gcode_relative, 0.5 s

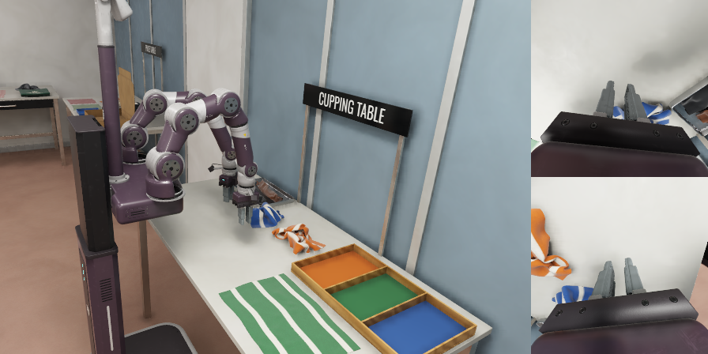R 382 -180 141, 0 0 -100, -100 0 0, 21. L 449 97 111, -1 1 -100, 86 51 0, 21. Base. Camera -340 -1425 885, 51 78 -36, 85 -52 6

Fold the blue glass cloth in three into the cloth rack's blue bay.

T2 G91 G1 X38.2 Y-50.8 Z-18.5 A0.0 B-0.2 C17.6 S21.3
